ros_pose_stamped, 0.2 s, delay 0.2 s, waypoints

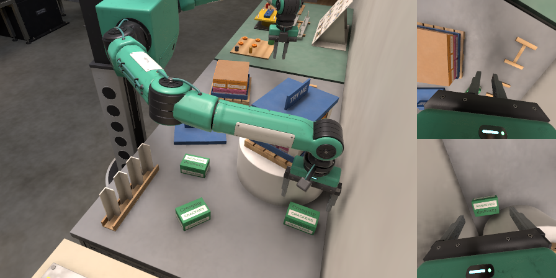R 706 -592 123, 1 0 -100, -97 23 0, 106. L 599 97 190, -1 1 -100, 100 6 -1, 26. Base. Camera 557 -1145 778, -15 74 -66, 98 21 0
right_pose: {position: {x: 0.7060, y: -0.5917, z: 0.1233}, orientation: {x: -0.621, y: 0.784, z: 0.000, w: 0.004}}
right_gripper: {position: 0.1063}
left_pose: {position: {x: 0.5993, y: 0.0974, z: 0.1902}, orientation: {x: -0.687, y: -0.726, z: 0.000, w: 0.005}}
left_gripper: {position: 0.0259}
base: {forward: 0.0000, left: 0.0000, turn_left: 0.000}

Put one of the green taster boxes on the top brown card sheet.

right_pose: {position: {x: 0.7176, y: -0.5796, z: 0.0774}, orientation: {x: -0.620, y: 0.785, z: -0.003, w: 0.005}}
left_pose: {position: {x: 0.5990, y: 0.0973, z: 0.1904}, orientation: {x: -0.687, y: -0.726, z: 0.000, w: 0.005}}
base: {forward: 0.0002, left: 0.0001, turn_left: 0.000}
